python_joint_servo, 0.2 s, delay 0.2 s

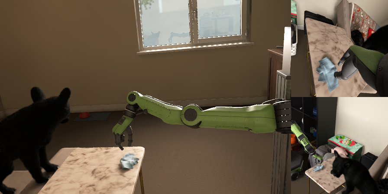R joints 122 104 27 -92 -65, -48 -815 679, -3 3 -100, 69 -72 -4, 14, tips 15 25 125, 15 64 126, 6 44 74, -10 40 66. Torso joints 301. Camera 953 -524 1221, -94 -16 -29, -14 99 -10
arm.servo_j([2.131, 1.818, 0.476, -1.614, -1.135])
arm.gripper.move(0.014)
arm.move_thumb(0.015, 0.025, 0.125)
arm.move_index(0.015, 0.064, 0.126)
arm.move_middle(0.006, 0.044, 0.074)
arm.move_ring(-0.010, 0.040, 0.066)
torso.move(0.301)

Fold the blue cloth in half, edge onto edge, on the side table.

arm.servo_j([2.204, 1.818, 0.468, -1.696, -1.392])
arm.gripper.move(0.009)
arm.move_thumb(0.015, 0.030, 0.125)
arm.move_index(0.015, 0.064, 0.125)
arm.move_middle(0.006, 0.044, 0.075)
arm.move_ring(-0.011, 0.040, 0.066)
